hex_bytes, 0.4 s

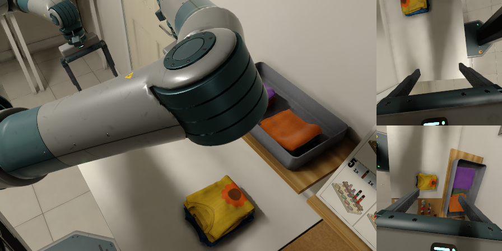R 49 539 644, 26 95 16, 80 -30 51, 128. L -328 764 943, 23 97 -10, -83 15 -54, 128. Base. Camera 1115, 0 73 69, 100 0 0

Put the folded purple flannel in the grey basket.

7D677C7D57F28038010007F68247F280080080000C800800800
